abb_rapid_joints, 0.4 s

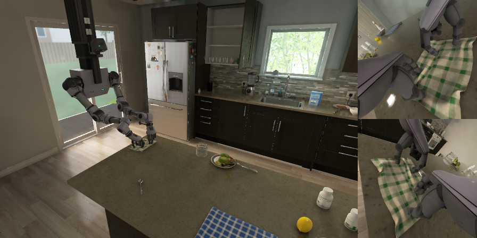R joints 30 -15 63 11 -64 -38, 619 -64 16, -2 4 -100, 76 65 1, 48, tips 15 15 125, 23 78 126, 5 79 125, -11 40 66, -27 38 60. L joints 34 -15 56 10 -59 -32, 642 60 15, -1 -5 -100, -82 58 -2, 49, tips 15 -14 124, 23 -78 125, 5 -78 125, -11 -41 66, -27 -38 59. Torso joints 600. Base. Camera 1702 -1094 852, -50 78 -37, 84 54 0
T_ROB_R: MoveAbsJ [30.3,-14.8,62.9,11.2,-64.4,-37.5], vmax, fine, tool0;
T_ROB_R: g_MoveTo 48.1;
T_ROB_R: Set_thumb [15.3,15.4,124.8];
T_ROB_R: Set_index [23.3,78.1,125.7];
T_ROB_R: Set_middle [5.0,78.9,125.5];
T_ROB_R: Set_ring [-11.3,39.8,66.1];
T_ROB_R: Set_little [-27.0,37.5,59.8];
T_ROB_L: MoveAbsJ [34.0,-14.6,56.1,9.6,-59.0,-32.0], vmax, fine, tool0;
T_ROB_L: g_MoveTo 48.6;
T_ROB_L: Set_thumb [15.3,-14.5,124.3];
T_ROB_L: Set_index [23.3,-78.2,125.5];
T_ROB_L: Set_middle [5.0,-78.0,125.1];
T_ROB_L: Set_ring [-11.4,-40.6,65.7];
T_ROB_L: Set_little [-27.1,-37.9,59.1];
Set_torso [600.2];
Set_base [0.0,0.0,0.0];

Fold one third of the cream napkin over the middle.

T_ROB_R: MoveAbsJ [30.5,-14.7,62.7,11.3,-64.4,-37.5], vmax, fine, tool0;
T_ROB_R: g_MoveTo 47.8;
T_ROB_R: Set_thumb [15.4,15.3,124.8];
T_ROB_R: Set_index [23.3,78.0,125.7];
T_ROB_R: Set_middle [5.0,78.6,125.7];
T_ROB_R: Set_ring [-11.3,39.4,66.1];
T_ROB_R: Set_little [-27.0,37.5,59.9];
T_ROB_L: MoveAbsJ [34.2,-14.7,55.8,9.7,-58.7,-32.0], vmax, fine, tool0;
T_ROB_L: g_MoveTo 49.1;
T_ROB_L: Set_thumb [14.9,-14.1,124.5];
T_ROB_L: Set_index [22.9,-77.9,125.5];
T_ROB_L: Set_middle [5.0,-79.0,125.1];
T_ROB_L: Set_ring [-11.4,-40.6,64.9];
T_ROB_L: Set_little [-27.1,-37.9,59.2];
Set_base [-45.6,49.0,-4.4];
